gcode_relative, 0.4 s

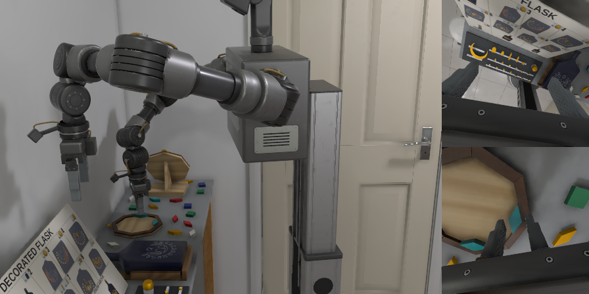R 453 -361 40, 0 0 -100, 23 -97 0, 32. L 532 291 395, 0 0 -100, 0 -100 0, 110. Base. Camera 309 1408 814, -9 -95 -29, -99 10 -3

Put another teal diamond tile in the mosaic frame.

T1 G91 G1 X-14.2 Y-48.2 Z24.6 A0.0 B-0.2 C-7.6 S31.6
